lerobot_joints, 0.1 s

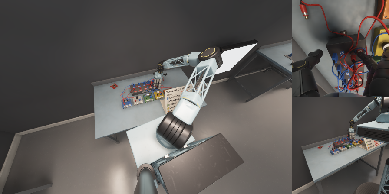R joints 61 76 51 94 111 -41 41, 724 -271 939, 14 13 -98, -92 38 -8, 109, tips 0 -67 176, 30 125 156, 0 65 178, -30 123 159. Torso joints 752. Camera 3 176 1889, 49 -21 -85, -40 -92 0
{"j1.pos": 60.6, "j2.pos": 75.6, "j3.pos": 51.0, "j4.pos": 94.0, "j5.pos": 111.0, "j6.pos": -41.0, "j7.pos": 40.8, "grip.pos": 72, "thumb_x.pos": 0.0, "thumb_y.pos": -67.3, "thumb_z.pos": 176.1, "index_x.pos": 30.3, "index_y.pos": 125.3, "index_z.pos": 156.4, "middle_x.pos": 0.0, "middle_y.pos": 65.4, "middle_z.pos": 178.1, "ring_x.pos": -30.3, "ring_y.pos": 122.9, "ring_z.pos": 158.7, "t1.pos": 752.4}

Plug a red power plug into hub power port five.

{"j1.pos": 60.8, "j2.pos": 75.3, "j3.pos": 50.9, "j4.pos": 94.4, "j5.pos": 110.8, "j6.pos": -40.7, "j7.pos": 40.9, "grip.pos": 73, "thumb_x.pos": 0.0, "thumb_y.pos": -67.7, "thumb_z.pos": 176.0, "index_x.pos": 30.3, "index_y.pos": 125.1, "index_z.pos": 156.6, "middle_x.pos": 0.0, "middle_y.pos": 65.3, "middle_z.pos": 178.2, "ring_x.pos": -30.3, "ring_y.pos": 125.7, "ring_z.pos": 155.9, "t1.pos": 752.4}
